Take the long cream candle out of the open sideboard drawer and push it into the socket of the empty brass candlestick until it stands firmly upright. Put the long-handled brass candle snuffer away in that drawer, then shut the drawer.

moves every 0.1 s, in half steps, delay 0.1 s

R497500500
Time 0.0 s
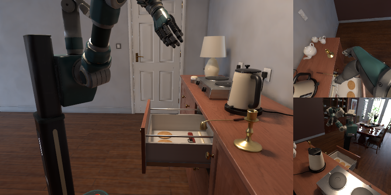C515 R531490443567574506479527406096t515488623i521606624m504606625r487607622l472604602e472457392

R500508503504500502500t500506501i500494501m500494500r500494500l500496502
R502524506512502505500t500511501i500489501m500488500r500488500l500491504
R507550512526504513500t500511501i500488501m500488500r500488500
R514576517539508520500t500512500i500488500m500488500r500488500
R521600522550510526500t500512500i500489500m500488500r500488500l501495503
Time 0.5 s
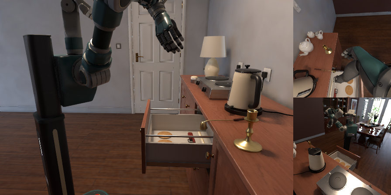C515 R533500446561577517474540412077t515500624i521592626m504593625r488593622l472596606e478462388

R523616528559512532500t500512500i500489500m500488500r500488500l501491503
R518618534565514532500t500513500i500489500m500488500r500488500l501486503
R514610543565518532500t500511500i500488500m500488500r500488500l500484501
R506596552563520533500t500510500i500490500m500490500r500493500l500488500
R501584561562524535500t500502500i500494500m500495500r500495500l500496500
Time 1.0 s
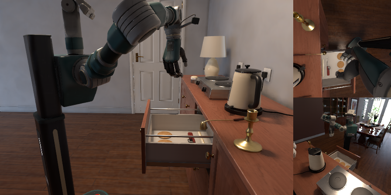C515 R537528457544574551447567449041t515518624i521574626m504575625r488575622l473577609e493487376

R497568562557524531500t500502500i500497500m500497500r500497500l500497500
R497552554548522528500t500499500m500499500
R495542548541520526500t500507499i500495499m500497499
R497538554541524528500t500502500i500500499m500499500
R500536567546530535500t500506499i500498499m500498499
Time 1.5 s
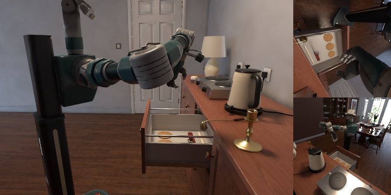C515 R536542471539558571422562492032t515523624i521569625m504571625r488572622l473574609e501514372

R504530571550534539500t500499500i500503500m500501500
R507524572550538542500
R510520569548540543500i500502501
R512520568547540545500
R516518567542540545500
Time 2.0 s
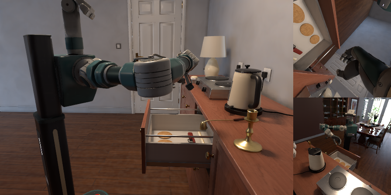C515 R539548490545542579411522539035t515522624i521572625m504571625r488572622l473574609e502519373

R521514563538540549500
R525512562536542551500
R527512561535542552500
R527516558531542554500
R530518556529542554500
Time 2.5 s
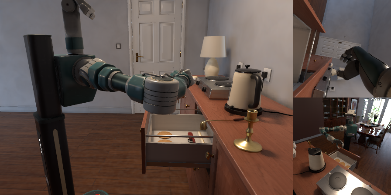C515 R545552506553542573434467567035t515522624i521572626m504571625r488572622l473574609e508534379

R532520552524544555500
R533524550521544558500
R532526549520544559500
R531530544518546557500
R527536540514548558500
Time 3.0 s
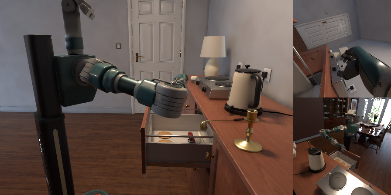C515 R553559517553556563482434573035t515522624i521572626m504571625r488572622l473574609e514538388

R526544535510548559500
R522546531506550557500
R520548525501552556500
R514546517499554552500
R512542508496556549500
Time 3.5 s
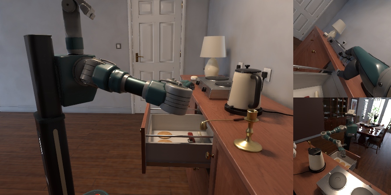C515 R559572526541580544553440560035t515522624i521572626m504571625r488572622l473574609e523543406

R506534498492558548500
R503528487489562543500
R499514477485566535500
R498500466483568530500
R493506459482564522500
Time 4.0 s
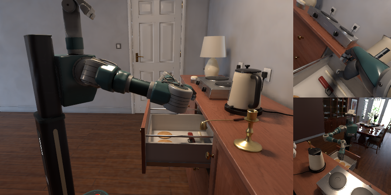C515 R559579521525595517593471523035t515522624i521572626m504571625r488572622l473574609e526547424

R487528459481558515500e504508556
R482562468485544507500e497522541
R480590482489528499500e490538526
R485612491492514494500e484550515
R493616498497504490500e482550510
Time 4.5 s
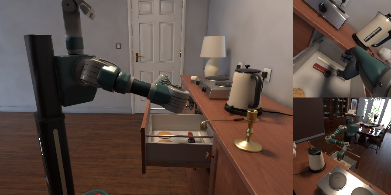C515 R555596514523597499597477493035t515522624i521572626m504571625r488572622l473574609e525554433

R509606498e483542504
R529592497e487530503
R547576495
R560564495500498500500
R569556493
